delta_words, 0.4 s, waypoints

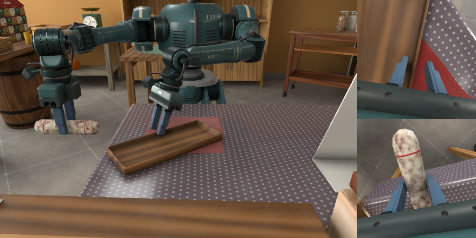R -291 298 625, 0 100 0, 9 0 100, 39. L -67 353 714, -28 94 -18, -55 0 84, 34. Base. Camera 386, -1 41 91, 100 1 0

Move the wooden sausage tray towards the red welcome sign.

R up 1 close 10 L left 4 down 12 near 3 tipaway 0 B500500500
